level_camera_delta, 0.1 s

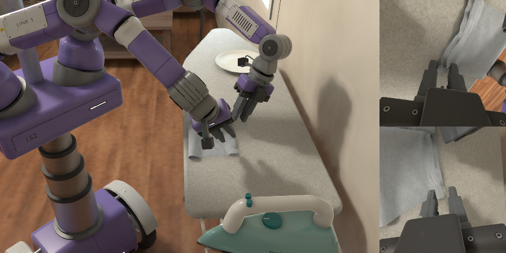R 99 588 746, 46 81 36, 87 -50 2, 21. L 147 605 854, -36 93 -8, -90 -36 -26, 21. Camera 1533, 0 60 80, 100 0 0

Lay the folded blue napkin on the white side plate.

R490486497500500500500 L492491506501482495500
